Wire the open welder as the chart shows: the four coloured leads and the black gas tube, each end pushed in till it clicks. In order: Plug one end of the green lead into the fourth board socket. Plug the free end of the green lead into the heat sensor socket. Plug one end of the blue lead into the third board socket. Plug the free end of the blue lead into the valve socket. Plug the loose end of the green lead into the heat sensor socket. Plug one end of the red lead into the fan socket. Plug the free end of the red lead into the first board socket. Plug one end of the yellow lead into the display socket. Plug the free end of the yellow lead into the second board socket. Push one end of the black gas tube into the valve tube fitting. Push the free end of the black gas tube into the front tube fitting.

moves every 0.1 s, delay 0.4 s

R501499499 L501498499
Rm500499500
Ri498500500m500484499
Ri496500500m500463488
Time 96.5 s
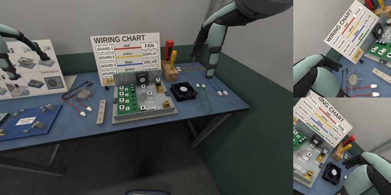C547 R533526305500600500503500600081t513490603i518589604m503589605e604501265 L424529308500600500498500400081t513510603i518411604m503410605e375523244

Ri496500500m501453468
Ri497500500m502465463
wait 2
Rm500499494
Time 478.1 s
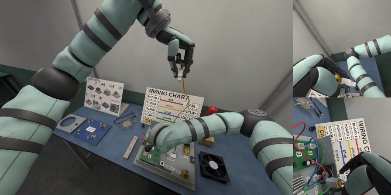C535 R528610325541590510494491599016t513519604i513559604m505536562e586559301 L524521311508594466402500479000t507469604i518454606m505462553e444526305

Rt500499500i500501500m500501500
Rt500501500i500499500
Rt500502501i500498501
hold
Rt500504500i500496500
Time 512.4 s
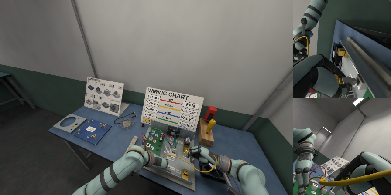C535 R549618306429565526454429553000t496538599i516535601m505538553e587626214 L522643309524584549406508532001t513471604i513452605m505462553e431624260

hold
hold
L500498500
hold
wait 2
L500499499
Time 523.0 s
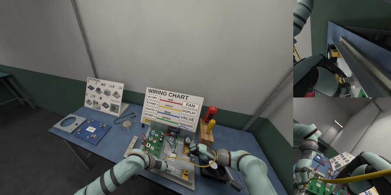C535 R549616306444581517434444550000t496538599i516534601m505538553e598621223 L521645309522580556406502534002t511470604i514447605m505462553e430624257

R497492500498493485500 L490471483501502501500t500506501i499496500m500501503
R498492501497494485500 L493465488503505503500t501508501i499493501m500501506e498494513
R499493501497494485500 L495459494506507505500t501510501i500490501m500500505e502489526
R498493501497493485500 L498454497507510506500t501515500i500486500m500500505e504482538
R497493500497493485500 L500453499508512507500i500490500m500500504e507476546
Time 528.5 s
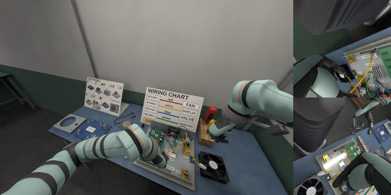C535 R570584301545589496411545509000t510550596i518523595m505539553e628554264 L517599301535558573452444568034t513493604i513429606m505464562e431596294

Rt504492504
hold
Rt504494503
Rt506498501i499503502m500500499
Rt507508496i501493497m500500497
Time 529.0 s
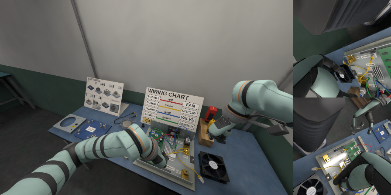C535 R570584301545589496411545509000t508543601i516532601m505536562e628554264 L517599301535558573452444568034t513493604i513429606m505464562e432596294

Rt508517490i503485490
Rt506499502i499504502m500500497
Rt506503500i500501500m500500497
Rt506502501i500502502
Rt505493503i498510504m500499500
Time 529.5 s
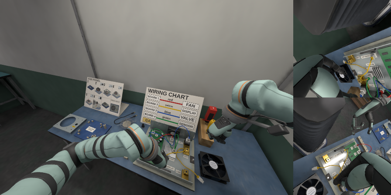C535 R570584301545589496411545509000t508545600i516530600m505537560e628554264 L517599301535558573452444568034t513493604i513429606m505464562e432596294

Rt505493503m500499502
Rm500499503
hold
Rm500500502
Rt506496502
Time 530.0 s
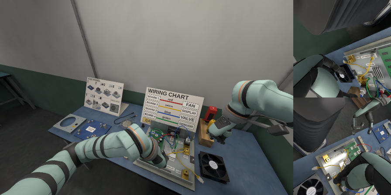C535 R570584301545589496411545509000t507541602i516535603m505536559e628554264 L517599301535558573452444568034t513493604i513429606m505464562e431596294

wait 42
L502497495497497499500
L505496491494493497500
L508496487491489496500
L509495484489487496500
L510496483489486496500e516500501
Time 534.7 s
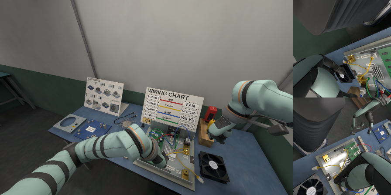C535 R570584301545589496411545509000t506540602i515535603m505536562e628554264 L517599300534559573450446568034t513493604i513429606m505464562e432595294

L511497484489486495500
L511497485488486495500
L511498486488487495500
L511500488489487495500
L512500489489486495500e509494504
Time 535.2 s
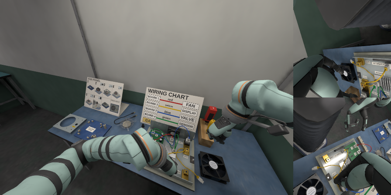C535 R570584301545589496411545509000t506540602i515535603m505536562e628554264 L523598293522571567430463562034t513493604i513429606m505464562e440595295

L512500490488486495500e507489507
L512501491488487495500e505490506
L512503492489487495500e505492504
L511503494489486495500e504493503
L511504494489486495500e504495502
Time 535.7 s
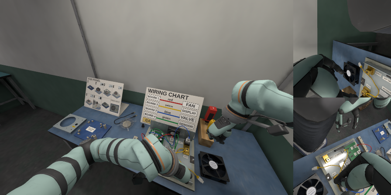C535 R570584301545589496411545509000t506540602i515535603m505536562e628554264 L529599286512583554413483546034t513493604i513429606m505464562e446592297

L512505495489487495500e504495502
L512505497488487494500e504502499
L512506497488487494500e506511493
L512508498489486495500e507516489
L512509499489486494500
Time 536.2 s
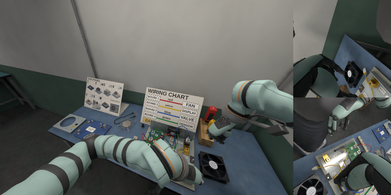C535 R570584301545589496411545509000t506540602i515535603m505536562e628554264 L537602283508592538403499523034t513493604i513429606m505464562e449588299

L512510499489487494500
L512511501489487494500
L513512503488487494500
L513513505488487493500
L513514505489487493500
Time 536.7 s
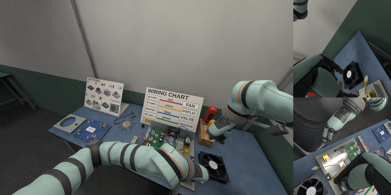C535 R570584301545589496411545509000t506540602i515535603m505536562e628554264 L544608282511598518401512496034t513493604i513429606m505464562e452596294

L513516506489488494500
L514518508488488493500
L514519511488488493500
L514522515487488493500
L515525518487489493500
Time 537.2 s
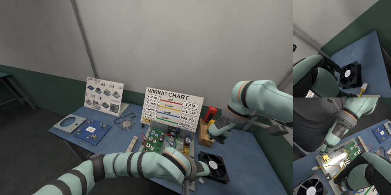C535 R570584301545589496411545509000t506540602i515535603m505536562e628554264 L552616284520598499407518468034t513493604i513429606m505464562e454606285

L514528518489490493500
L512529517490491494500t500497500i500501500e504505493
L507528512493494496500t500495500i500504500e502503497
L503525506497497497500t500495500e500501500
L501521502t500495500i500504500e499500500
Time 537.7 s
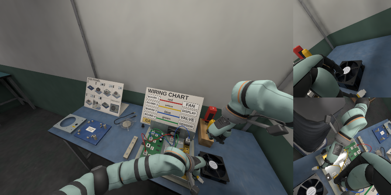C535 R570584301545589496411545509000t506540602i515535603m505536562e628554264 L562630292534592481419518445034t513493604i513429606m505464562e457612277

L500515500500499499500t500496500i500505500e501501498
L499507499t500496500
L499501499t500487498i501514498m500500498
Lt500498500i500504499m500499500
Lt500502500i500498500m500500501
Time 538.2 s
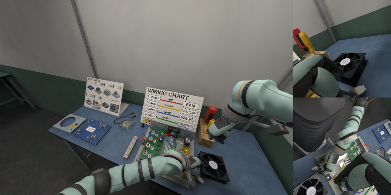C535 R570584301545589496411545509000t506540602i515535603m505536562e628554264 L565643296539589477423518438025t513486604i513434606m505464562e457613276

Lm500500501
hold
hold
hold
hold
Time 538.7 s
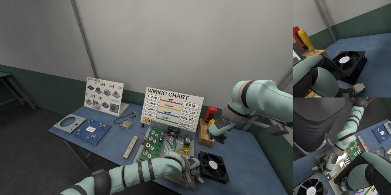C535 R570584301545589496411545509000t506540602i515535603m505536562e628554264 L564644296539589477424518438020t513483604i513438605m505464562e457613276

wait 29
L500502498
L501506498t500498500i500502500e502496504
L502509497t500496500i500505500e503495506
L502511497t500498500i500502500e504496504
L502510496t500497500i500504500e504497503
L502508497t500501500i499500500e504497503
L502506497t499500500e504497503
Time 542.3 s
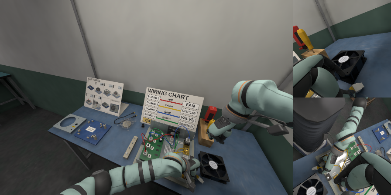C535 R570584301545589496411545509000t506540602i515535603m505536562e628554264 L565646295539589477424518438020t513483604i513438605m505464562e457613277

L502505498e504496504
L501504498e504496504
L500503498i500499500e503496504
L500501498e502497503
Le502499501
